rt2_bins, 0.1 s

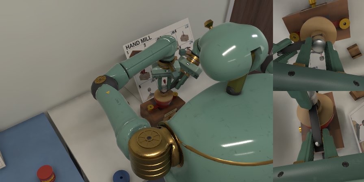R 462 -104 947, -12 71 -70, 98 17 0, 17. L 449 -34 977, 0 0 -100, 35 94 0, 26. Base. Camera -238 424 1731, 66 -31 -69, -45 -89 -2

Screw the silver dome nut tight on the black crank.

0 128 128 128 128 128 128 215 128 128 128 128 128 86 209 128 128 128
